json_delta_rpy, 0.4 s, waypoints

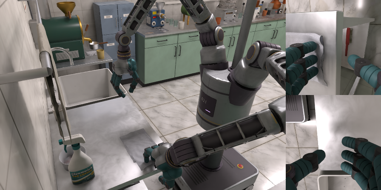R 637 -262 1016, 0 0 -100, 100 0 0, 40, tips 0 -35 232, 37 33 234, 0 33 234, -37 33 235. L 681 271 858, 0 -53 -85, 0 85 -53, 77, tips 0 52 232, 37 -53 235, 0 -53 235, -37 -54 235. Camera 1034 856 1695, -36 -78 -52, -91 42 0

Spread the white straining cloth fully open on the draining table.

{"right": {"position": {"x": 0.0, "y": 0.1, "z": 0.0}, "thumb": {"thumb_x": 0.0, "thumb_y": -0.9, "thumb_z": -0.2}, "index": {"index_x": 0.0, "index_y": 0.1, "index_z": -0.1}, "middle": {"middle_x": 0.0, "middle_y": -0.5, "middle_z": -0.3}, "ring": {"ring_x": 0.0, "ring_y": 0.4, "ring_z": -0.2}}, "left": {"position": {"x": 0.5, "y": 3.5, "z": -0.5}, "rotation": {"roll": -2.9, "pitch": -0.1, "yaw": -0.1}, "grip": 0.31, "thumb": {"thumb_x": 0.0, "thumb_y": -6.5, "thumb_z": 0.0}, "index": {"index_x": 0.0, "index_y": 8.7, "index_z": 0.1}, "middle": {"middle_x": 0.0, "middle_y": 8.8, "middle_z": 0.1}, "ring": {"ring_x": 0.0, "ring_y": 7.4, "ring_z": 0.1}}}
